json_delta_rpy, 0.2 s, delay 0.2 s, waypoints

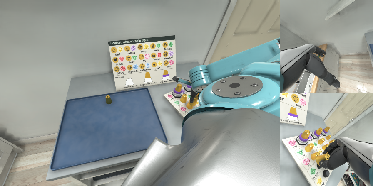R 146 -549 943, 0 0 -100, -12 -99 0, 22, tips 16 27 124, 21 64 125, 4 65 126. L 520 226 1427, 0 0 -100, -100 0 0, 96, tips 15 12 123, 21 -106 124, 4 -106 125. Base. Head -52 46. Camera 104 -63 1405, 43 -55 -72, -79 -62 0

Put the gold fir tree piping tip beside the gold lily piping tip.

{"right": {"position": {"x": -37.7, "y": -16.8, "z": -20.0}, "rotation": {"roll": 0.0, "pitch": 0.0, "yaw": -3.0}, "grip": 0.09, "thumb": {"thumb_x": -0.1, "thumb_y": 8.2, "thumb_z": -2.0}, "index": {"index_x": -0.8, "index_y": -3.5, "index_z": -0.9}, "middle": {"middle_x": 0.6, "middle_y": -4.0, "middle_z": -1.1}}, "left": {"position": {"x": 0.1, "y": 0.3, "z": 0.3}, "rotation": {"roll": 0.0, "pitch": -0.1, "yaw": 0.1}}}
